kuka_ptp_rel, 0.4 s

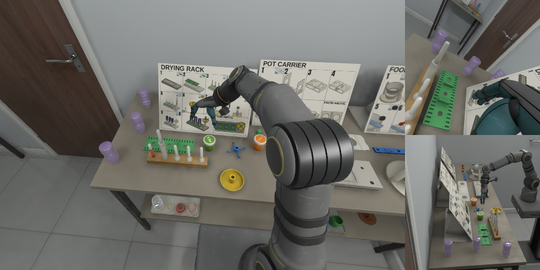R joints -20 20 -9 92 43 56 -70, 487 202 193, -11 4 -99, 45 89 -1, 81, tips 13 -10 103, 18 89 104, 3 89 105. Torso joints 530. Base. Head 5 50. Camera 17 166 678, 64 6 -77, 9 -100 0

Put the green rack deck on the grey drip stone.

PTP_REL {A1 -0.37, A2 3.26, A3 1.23, A4 -4.22, A5 -0.03, A6 1.62, A7 -0.30}
